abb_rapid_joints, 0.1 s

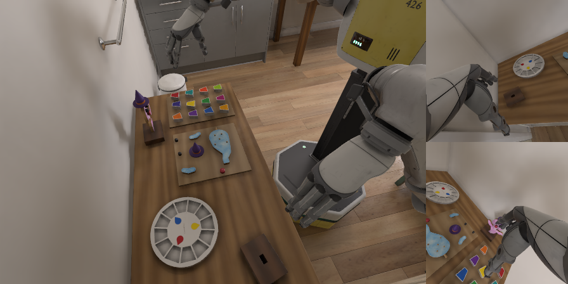R joints 50 72 -25 105 -113 84 -144, 616 -328 310, 0 0 -100, 100 0 0, 103, tips 9 -10 133, 24 112 135, 6 105 135, -11 110 132. L joints 42 31 -14 122 30 -116 40, 632 237 277, 0 0 -100, -100 0 0, 104, tips 9 10 133, 25 -112 135, 6 -113 135, -11 -113 131. Torso joints 742. Camera 886 307 689, -29 -57 -77, -85 52 -7
T_ROB_R: MoveAbsJ [50.3,72.4,-25.1,105.1,-113.0,83.8,-143.5], vmax, fine, tool0;
T_ROB_R: g_MoveTo 102.6;
T_ROB_R: Set_thumb [8.8,-10.0,133.1];
T_ROB_R: Set_index [23.5,112.3,134.9];
T_ROB_R: Set_middle [6.2,105.3,135.1];
T_ROB_R: Set_ring [-11.4,109.9,131.7];
T_ROB_L: MoveAbsJ [42.3,30.5,-14.4,122.2,30.3,-115.7,39.9], vmax, fine, tool0;
T_ROB_L: g_MoveTo 103.7;
T_ROB_L: Set_thumb [8.8,9.9,133.1];
T_ROB_L: Set_index [24.9,-112.5,134.8];
T_ROB_L: Set_middle [6.5,-112.5,135.3];
T_ROB_L: Set_ring [-11.4,-113.3,131.3];
Set_torso [741.9];

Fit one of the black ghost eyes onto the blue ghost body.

T_ROB_R: g_MoveTo 75.1;
T_ROB_R: Set_thumb [8.8,-9.9,133.1];
T_ROB_R: Set_index [16.5,112.3,134.8];
T_ROB_R: Set_middle [6.2,48.3,93.1];
T_ROB_R: Set_ring [-12.4,47.9,99.7];
T_ROB_L: MoveAbsJ [42.2,30.5,-14.3,122.3,30.3,-115.7,39.9], vmax, fine, tool0;
